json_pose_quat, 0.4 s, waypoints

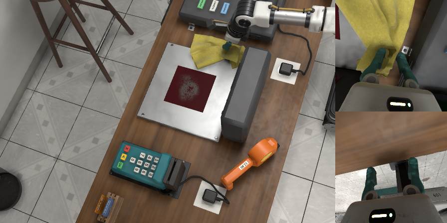R 400 46 53, 0 0 -100, 0 -100 0, 72. L 667 352 48, 29 1 -96, 0 -100 -1, 24. Camera 437 1037 1256, 26 -29 -92, -92 -36 -14
{"right": {"position": [0.400, 0.046, 0.053], "rotation": [0.001, 1.000, 0.000, -0.001], "gripper": 0.072}, "left": {"position": [0.667, 0.352, 0.048], "rotation": [0.003, -0.989, 0.000, -0.148], "gripper": 0.024}}

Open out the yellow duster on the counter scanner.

{"right": {"position": [0.399, 0.046, 0.053], "rotation": [0.000, 1.000, 0.000, -0.001]}, "left": {"position": [0.683, 0.364, 0.064], "rotation": [0.027, -0.975, -0.089, -0.203]}}
